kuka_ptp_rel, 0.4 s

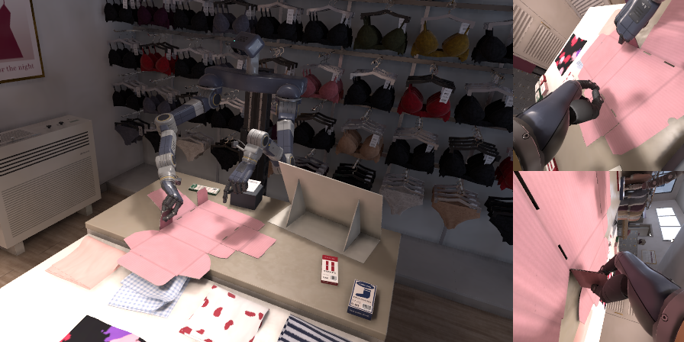R joints 17 72 -89 41 96 -23 -82, 763 -82 52, 69 -15 -71, 21 98 0, 0, tips 16 39 124, 23 51 126, 9 51 124, -10 42 56, -22 42 51. L joints 12 52 -22 76 22 -91 -8, 622 164 136, -4 9 -100, -93 36 7, 0, tips 33 -78 94, 29 -109 121, 6 -40 64, -10 -37 59, -22 -38 55. Torso joints 608. Base. Camera 1813 570 820, -88 -25 -41, -30 95 7

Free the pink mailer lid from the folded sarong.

R: PTP_REL {A1 6.80, A2 -2.49, A3 5.43, A4 3.70, A5 3.64, A6 -5.59, A7 -12.66}
R: GRIP(0.1)
L: PTP_REL {A1 0.03, A2 0.03, A3 0.03, A4 -0.12, A5 0.04, A6 0.06, A7 -0.07}
L: GRIP(0.1)
